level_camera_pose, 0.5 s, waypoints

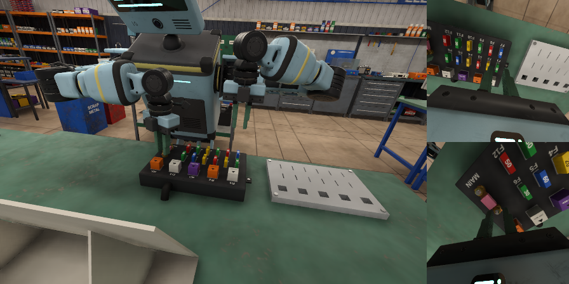R -144 298 534, 0 100 0, 81 0 -59, 22. L 91 200 538, 0 100 0, 99 0 -17, 21. Base. Camera 371, 2 44 90, 100 -6 0
R464575384500600500581500441022 L523550385500600500599500483021 B500500500

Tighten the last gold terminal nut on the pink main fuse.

R464568384500600500581500441022 L523548386500600500599500483061
